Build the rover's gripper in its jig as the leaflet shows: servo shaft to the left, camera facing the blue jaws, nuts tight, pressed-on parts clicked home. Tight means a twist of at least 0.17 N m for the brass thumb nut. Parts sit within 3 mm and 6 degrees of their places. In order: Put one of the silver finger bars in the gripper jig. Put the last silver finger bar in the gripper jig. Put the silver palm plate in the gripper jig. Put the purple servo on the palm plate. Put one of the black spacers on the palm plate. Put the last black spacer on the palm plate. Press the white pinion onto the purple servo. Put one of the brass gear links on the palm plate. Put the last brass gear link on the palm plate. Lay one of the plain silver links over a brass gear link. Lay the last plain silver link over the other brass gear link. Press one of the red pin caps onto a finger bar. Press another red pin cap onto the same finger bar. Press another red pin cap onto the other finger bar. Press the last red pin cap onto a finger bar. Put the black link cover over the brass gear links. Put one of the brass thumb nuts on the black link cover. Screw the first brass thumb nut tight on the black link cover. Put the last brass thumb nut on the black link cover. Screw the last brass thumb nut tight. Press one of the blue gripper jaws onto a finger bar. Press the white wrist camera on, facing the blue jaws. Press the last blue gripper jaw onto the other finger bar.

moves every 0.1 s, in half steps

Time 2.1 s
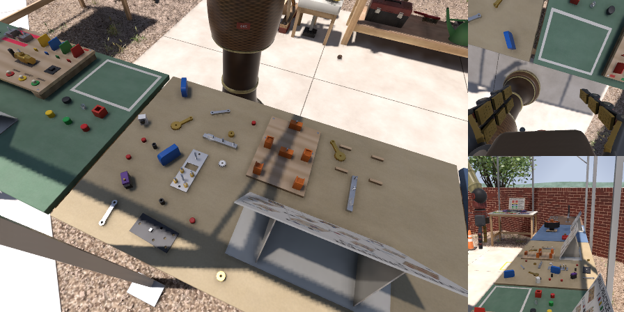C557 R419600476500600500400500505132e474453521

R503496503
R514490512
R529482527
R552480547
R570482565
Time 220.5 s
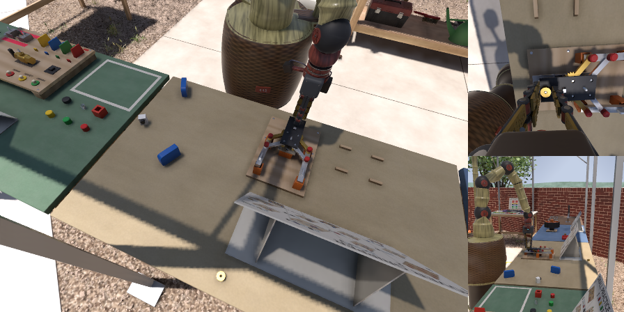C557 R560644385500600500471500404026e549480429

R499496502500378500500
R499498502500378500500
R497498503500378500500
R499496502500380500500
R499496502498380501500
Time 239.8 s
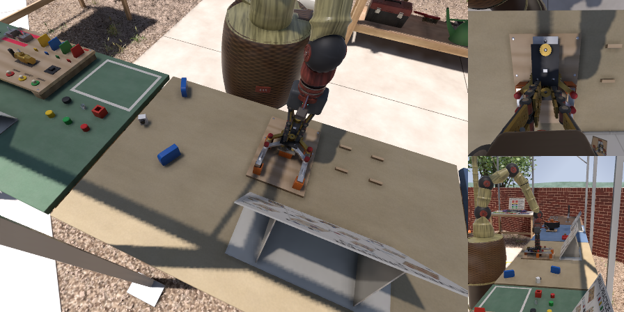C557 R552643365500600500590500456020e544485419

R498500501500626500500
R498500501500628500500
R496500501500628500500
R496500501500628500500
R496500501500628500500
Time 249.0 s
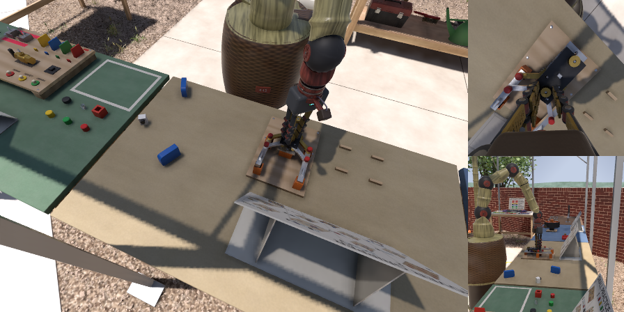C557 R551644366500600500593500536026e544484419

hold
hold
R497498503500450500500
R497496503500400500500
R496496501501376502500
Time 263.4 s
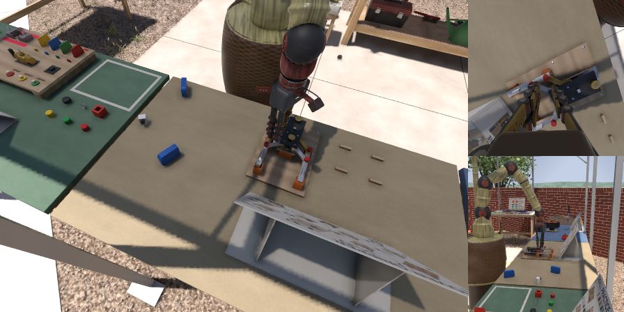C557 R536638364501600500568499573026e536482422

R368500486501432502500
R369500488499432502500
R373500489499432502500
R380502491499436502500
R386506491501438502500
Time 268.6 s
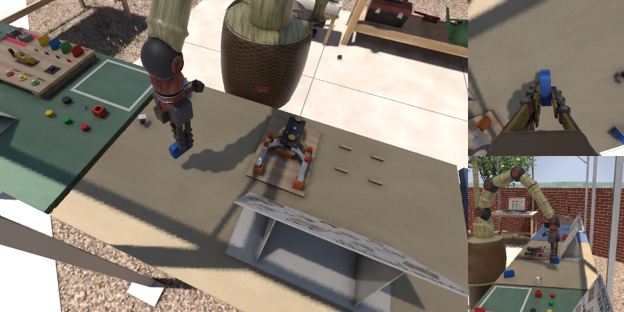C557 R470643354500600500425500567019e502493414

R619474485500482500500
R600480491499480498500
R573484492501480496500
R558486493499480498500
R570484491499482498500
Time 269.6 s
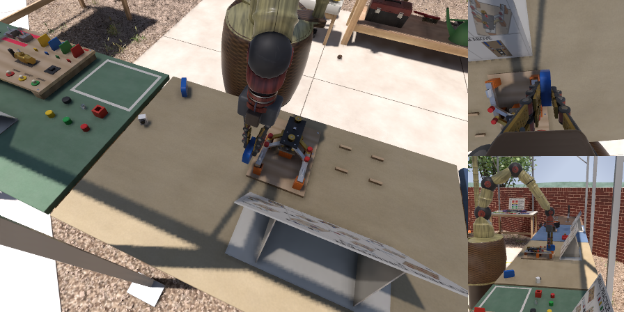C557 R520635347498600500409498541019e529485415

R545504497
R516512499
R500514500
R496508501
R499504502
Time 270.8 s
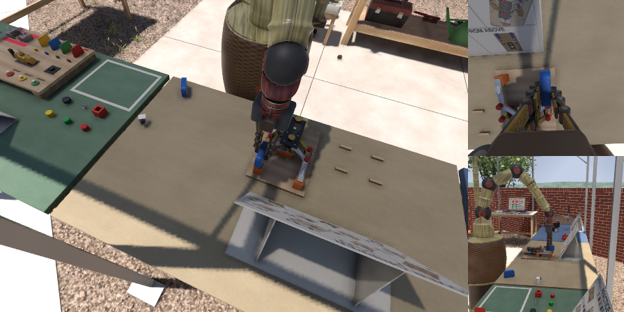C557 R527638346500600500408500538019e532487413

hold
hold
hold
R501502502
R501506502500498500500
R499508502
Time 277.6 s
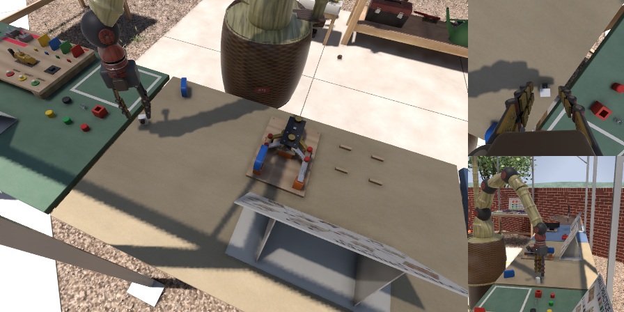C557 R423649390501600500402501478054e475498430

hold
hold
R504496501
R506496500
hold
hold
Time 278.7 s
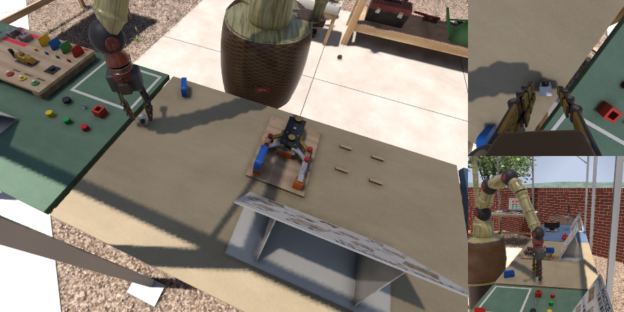C557 R423657394501600500402501478044e472502430

R503520503
hold
hold
R503496503501500502474
hold
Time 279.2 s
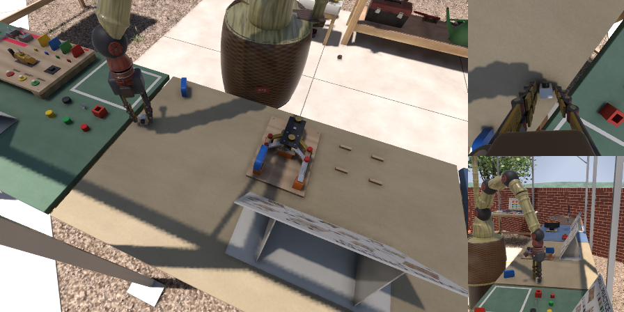C557 R423659394500600500402500478040e472504430

hold
hold
hold
hold
hold
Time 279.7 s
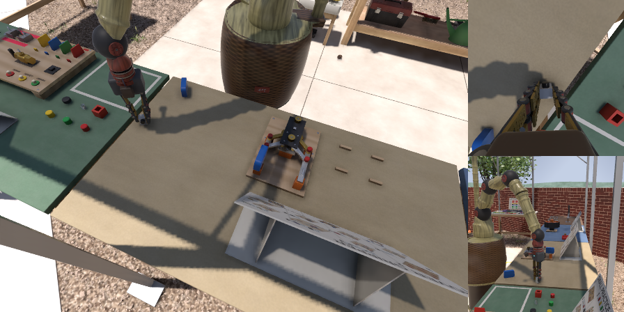C557 R423659394500600501402500478025e472504429

hold
hold
hold
hold
hold
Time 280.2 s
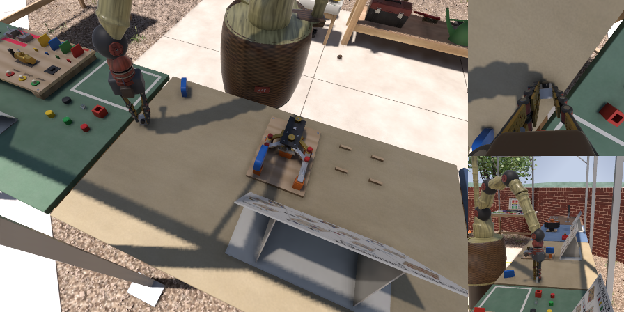C557 R423659394500600501402500478025e472504430

R501468502
R502442501
R508436500
R525452501499502498500
R555468494499506498500
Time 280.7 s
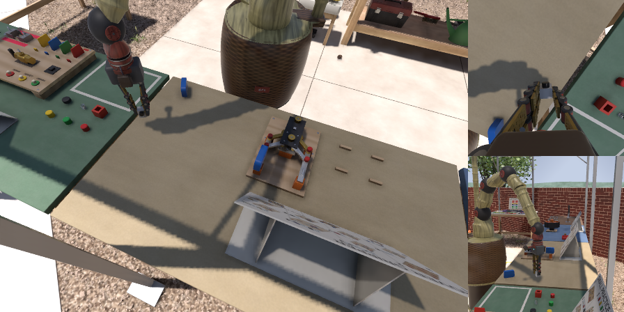C557 R426648393500600500402500479025e476497432

R586474488500508500500
R619480485500512500500
R635478484500514500500
R640480485499514498500
R640482485499514498500
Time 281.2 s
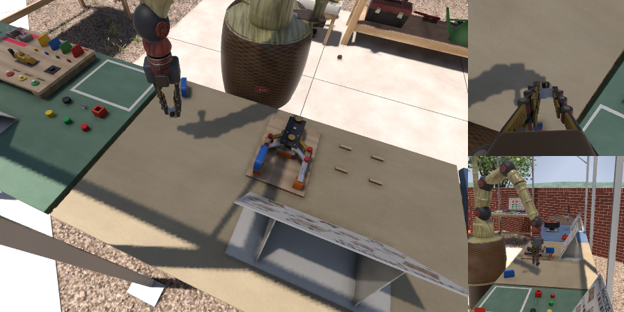C557 R457644389499600500400499490025e493487432

R639482483499516496500
R636482481499518496500
R623486485499518496500
R603488489499520496500
R581488492499520496500
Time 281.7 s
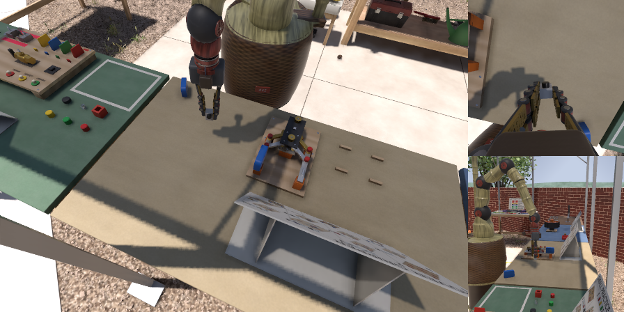C557 R487641385499600500400499506025e511481431

R567488492499520498500
R581488490499518498500
R604484485499518498500
R626480482499516498500
R637480483499516498500
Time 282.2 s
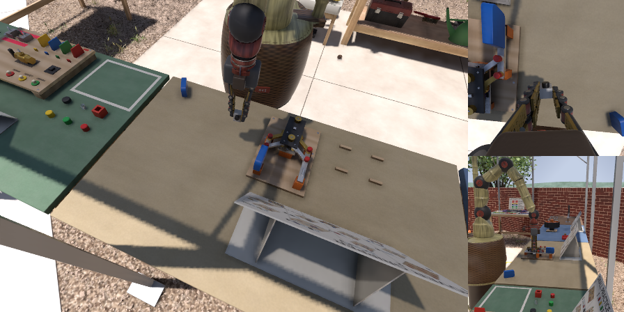C557 R512638382498600500402498522025e524478432

R641480482499514496500
R641480482501514496500
R636480481501514496500
R630484481499512496500
R611490487498510494500
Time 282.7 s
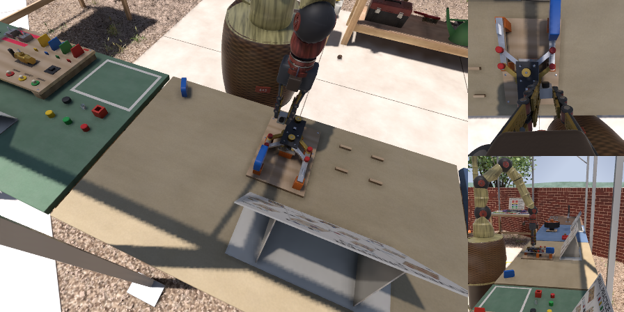C557 R543634378498600500405498533025e540476433

R587494490500508494500
R551504495501506496500
R522512495
R504514499
R498508501
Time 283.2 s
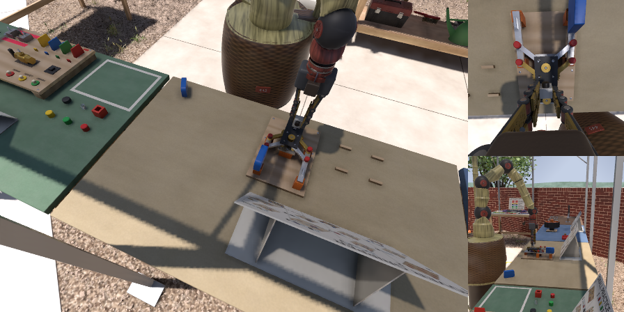C557 R556636376500600500407500537025e546478430

R499504502
R499502502
hold
hold
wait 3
R495498504
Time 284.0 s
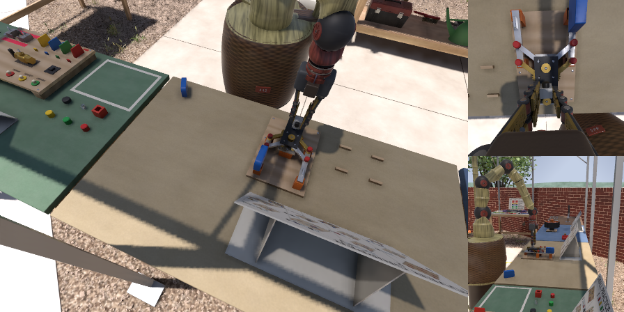C557 R556637376500600500407500537025e546478429

hold
hold
hold
R498500501500502500500
R498504501
R498506501500502500500
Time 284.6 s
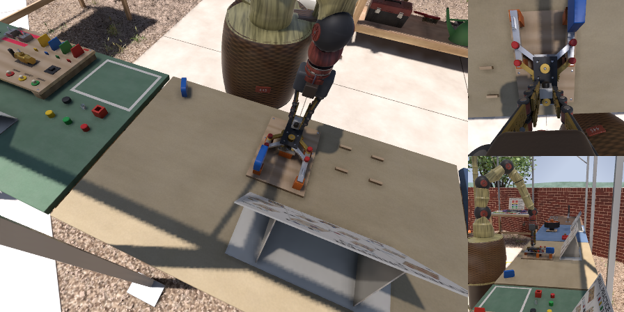C557 R556638376500600500407500537025e546479429

R499506502
R499506502
R497508503
hold
hold
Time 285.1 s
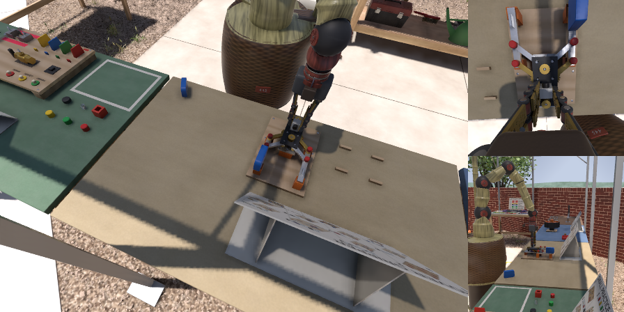C557 R556640376500600500407500538025e546480427

hold
R499502502
R499508502
R499510502
R499512502
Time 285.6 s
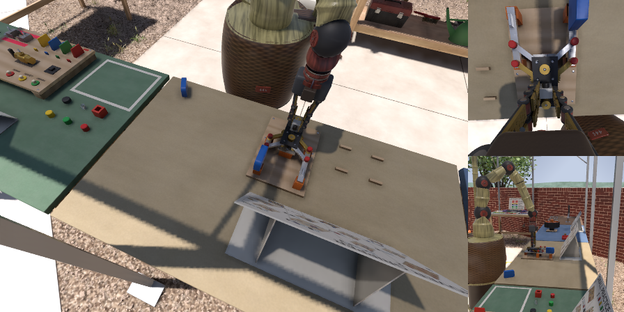C557 R556641376500600500407500538025e546481426

R499516502
R499518502
hold
hold
R499508502
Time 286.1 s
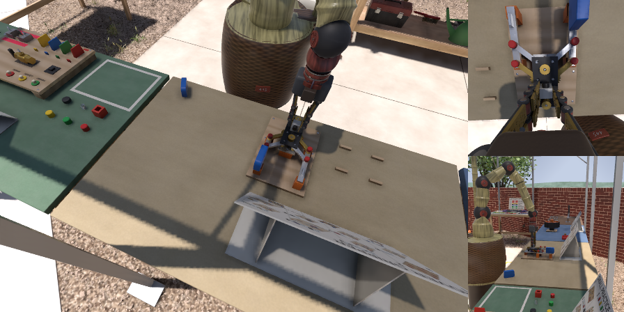C557 R556641376500600501407499538025e546481426

R499500502
R497494503
R497488503
hold
hold
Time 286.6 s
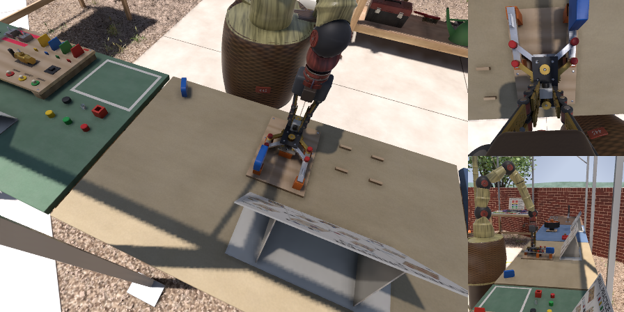C557 R556641376500600501407500538025e546480427

hold
R499496502
R499500502498500501510
R499500502498500501507
hold
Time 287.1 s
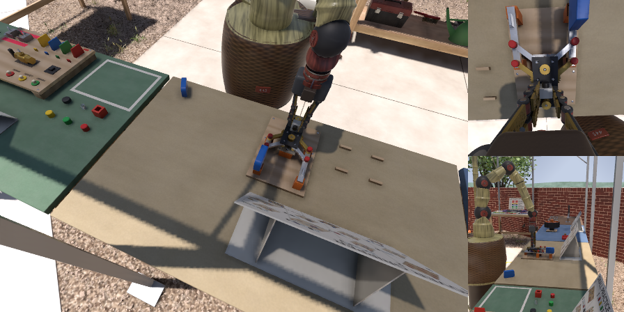C557 R556641376500600500407500538025e546480427

hold
hold
hold
hold
hold
R499474502
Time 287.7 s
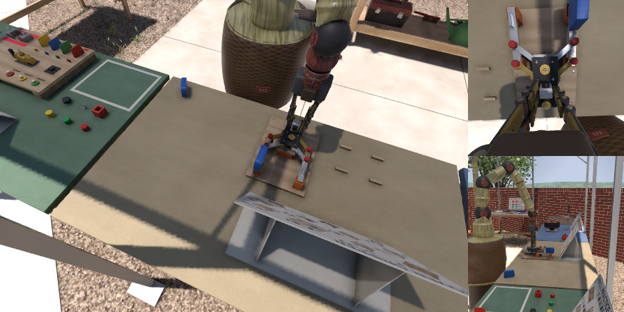C557 R556641376500600500407500538032e546480427

R495454504
R480454510
R461472524502498499516
R433484541502494499500
R408488553500492500500
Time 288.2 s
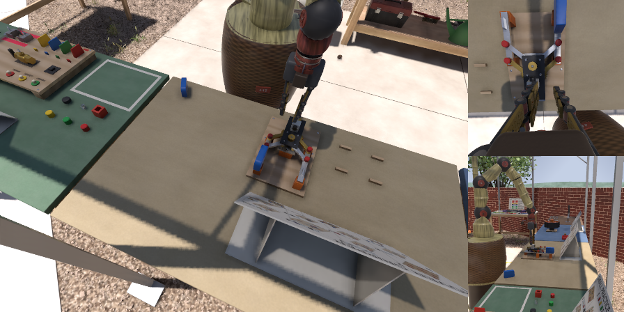C557 R546633381500600500406500535032e542475435

R390492565500490500500
R384494571501490502500
R384496571501488502500
R383498569501486504500
R381502570501482504500
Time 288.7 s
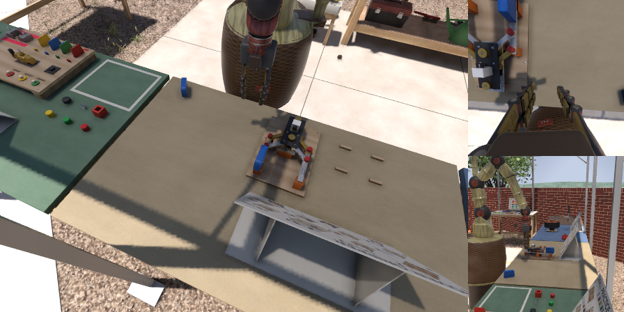C557 R518633398501600500403501525048e530471446

R381508570501478504500
R382514572501476504500
R382518572501476504500
R382520572501478504500
R384520571502482506500
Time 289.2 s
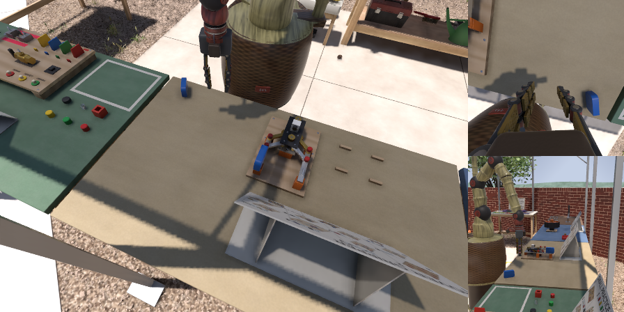C557 R488637415502600499400502505048e516473450

R384522571504484505500e430516503
R386522570504486505500e425520506
R389522567501488504500e426522510
R396524565501490504500e431524515
R418522552503492503500e442524509
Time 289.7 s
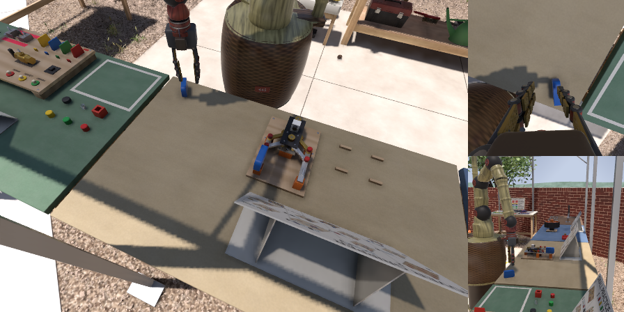C557 R461643432502600499400502494048e497478454

R443520538503494503500e455520503
R472510519
R492502507
hold
hold
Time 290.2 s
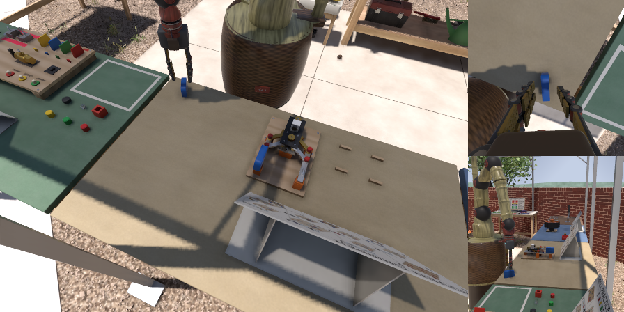C557 R455646435501600500400501492048e492480455

R501498502501500502500
hold
R500506508500500500486
R500520521
R502536527
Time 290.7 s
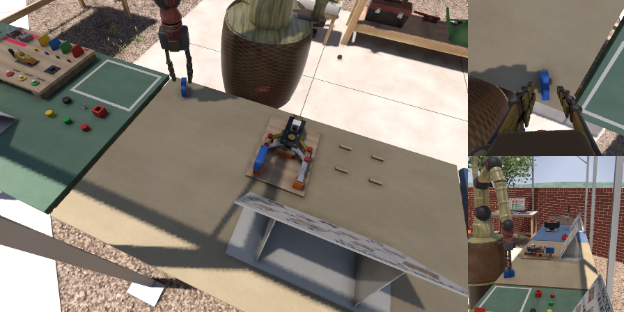C557 R455648437501600500400501492048e490482454

R500544521
R502542512501498502500
R501532504
R504518501
hold
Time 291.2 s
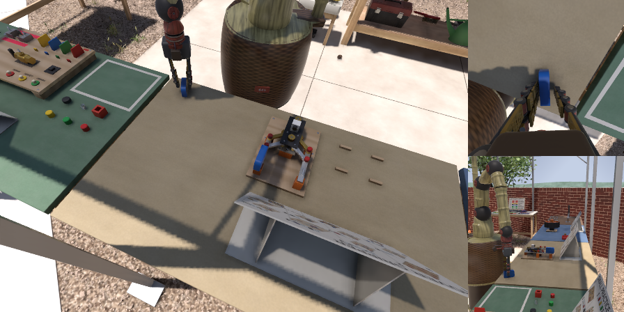C557 R455657439500600500400500491034e483488452

hold
hold
R501498502500500500475
hold
hold
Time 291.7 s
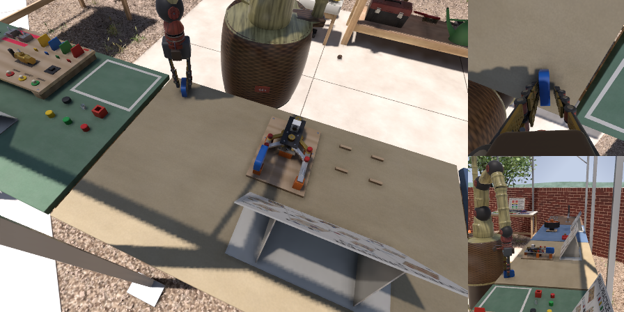C557 R455658439500600500400500491031e483489452

hold
hold
hold
hold
hold
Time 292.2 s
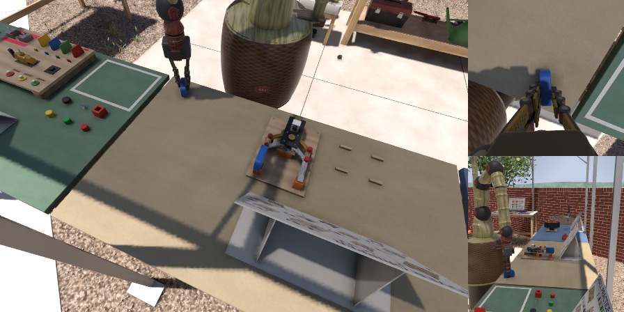C557 R455658439500600500400500491019e483489452

hold
hold
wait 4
R504496501
hold
hold
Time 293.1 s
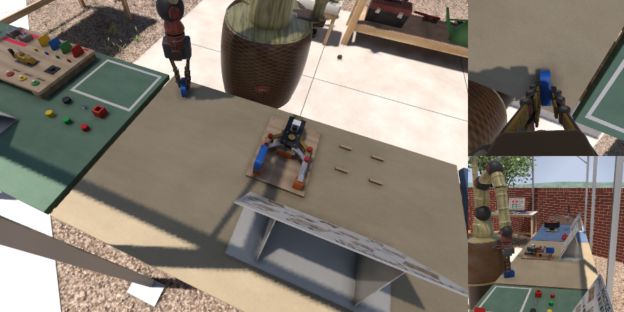C557 R455657439500600500400500491019e483488452

hold
R503470503
R504444501
R509436495498502501500
R521452487
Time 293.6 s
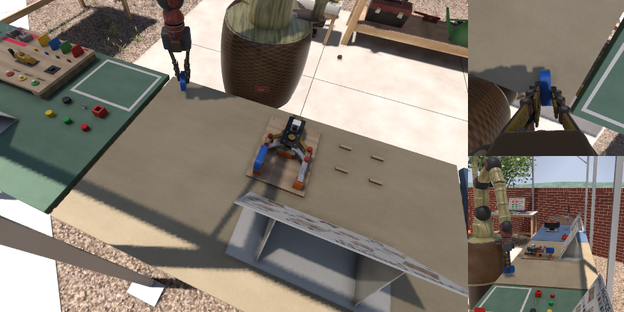C557 R456648438500600500400500492019e489482455

R539460465500504500500
R561460440500508500500
R582458420499510498500
R595458413499512498500
R599462407499512496500
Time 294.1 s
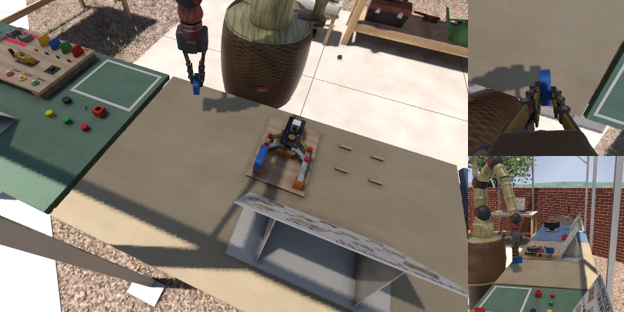C557 R471640423499600501400499499019e505475451

R599466407497512497500
R600470404497512497500
R600472404497512497500
R600476403496512495500
R600478403496512495500
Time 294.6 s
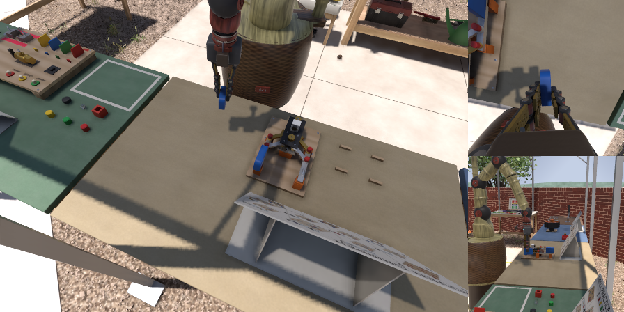C557 R499632396498600501401498511019e520472444

R600480403497512497500
R600482403499510496500
R600484403499510496500
R597484401497512497500
R597490401497514497500
